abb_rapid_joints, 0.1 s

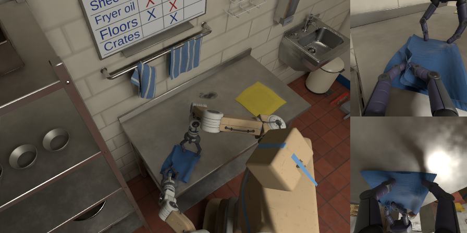R joints 110 -16 135 100 67 5 24, 402 -253 899, 5 34 -94, -98 20 2, 56, tips 0 -36 146, 0 37 147. L joints 59 -3 -69 41 -38 16 124, 486 -132 895, 13 -89 -43, -99 -14 -1, 0, tips 0 6 147, 0 -9 149. Torso joints 525. Camera 298 440 2299, 14 -55 -83, -98 -20 -3
T_ROB_R: MoveAbsJ [109.6,-16.0,135.1,99.9,67.2,4.7,23.7], vmax, fine, tool0;
T_ROB_R: g_MoveTo 56.4;
T_ROB_R: Set_thumb [0.0,-36.5,146.2];
T_ROB_R: Set_index [0.0,36.5,146.7];
T_ROB_L: MoveAbsJ [59.1,-2.7,-69.1,41.5,-38.1,16.5,123.6], vmax, fine, tool0;
T_ROB_L: g_MoveTo 0.0;
T_ROB_L: Set_thumb [0.0,5.8,146.5];
T_ROB_L: Set_index [0.0,-9.1,148.7];
Set_torso [524.9];

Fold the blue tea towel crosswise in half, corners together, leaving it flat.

T_ROB_R: MoveAbsJ [109.2,-16.3,135.3,100.3,66.7,3.6,23.3], vmax, fine, tool0;
T_ROB_R: g_MoveTo 55.0;
T_ROB_R: Set_thumb [0.0,-36.6,146.6];
T_ROB_R: Set_index [0.0,35.2,147.7];
T_ROB_L: MoveAbsJ [59.7,-2.9,-69.1,40.8,-38.7,16.7,124.0], vmax, fine, tool0;
T_ROB_L: Set_thumb [0.0,-24.1,127.5];
T_ROB_L: Set_index [0.0,34.9,116.8];
